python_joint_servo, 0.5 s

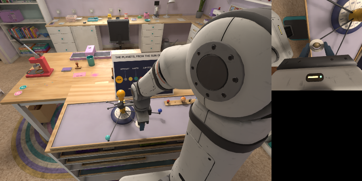R joints -14 2 139 0 39 101, 366 75 104, 0 0 -100, 100 5 0, 49. Torso joints 520. Base. Camera 6 141 658, 73 -8 -67, -11 -99 0
arm.servo_j([-0.243, 0.033, 2.422, -0.006, 0.688, 1.766])
arm.gripper.move(0.049)
torso.move(0.520)
base.move(0.000, 0.000, 0.000)

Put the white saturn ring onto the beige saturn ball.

arm.servo_j([-0.242, 0.061, 2.438, -0.007, 0.644, 1.765])
arm.gripper.move(0.039)
